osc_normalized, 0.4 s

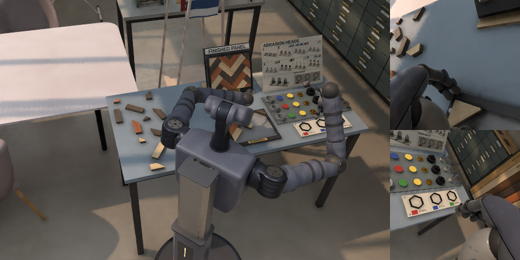R 572 -255 361, 0 0 -100, 100 0 0, 96, tips 15 -12 123, 21 106 124, 4 106 125, -13 107 122, -28 104 102. L 599 221 29, 0 0 -100, 8 -100 0, 48, tips 15 -17 125, 24 -80 125, 6 -79 125, -10 -40 59, -22 -40 54. Base. Camera -859 -386 1530, 61 34 -72, 52 -85 5

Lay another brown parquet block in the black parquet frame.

[0.000, 0.000, 0.000, 0.000, 0.000, 0.000, -1.00, 0.000, 0.000, 0.000, 0.000, 0.000, 0.000, 0.000, 0.000, 0.000, 0.000, 0.000, 0.000, 0.000, 0.000, 0.000, 0.000, 0.001, 0.046, 0.000, 0.000, 0.000, -0.01, 0.000, 0.000, 0.000, 0.005, 0.030, 0.005, 0.000, 0.027, 0.007, 0.001, 0.001, 0.009, 0.007, 0.008, 0.029, 0.000, 0.000, 0.000]
